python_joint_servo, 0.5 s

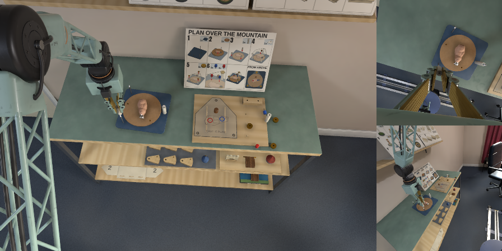R joints -3 45 101 -1 34 -6, 824 43 976, 0 -1 -100, 18 -98 1, 16. Torso joints 224. Base. Camera 219 -289 2021, 46 2 -89, 6 -100 1
arm.servo_j([-0.058, 0.790, 1.755, -0.021, 0.598, -0.101])
arm.gripper.move(0.016)
torso.move(0.224)
base.move(0.000, 0.000, 0.000)

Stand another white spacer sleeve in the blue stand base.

arm.servo_j([-0.058, 0.801, 1.756, -0.004, 0.583, -0.115])
arm.gripper.move(0.009)
